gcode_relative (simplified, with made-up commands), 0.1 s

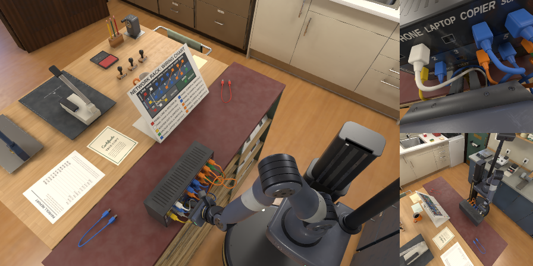R 262 -422 909, 1 -78 -63, -100 -1 0, 15. Base. Camera 567 -151 2005, -47 -33 -82, -57 82 0

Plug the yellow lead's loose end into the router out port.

G91 G1 X0.0 Y0.0 Z0.0 A0.0 B0.0 C0.0 S30.1
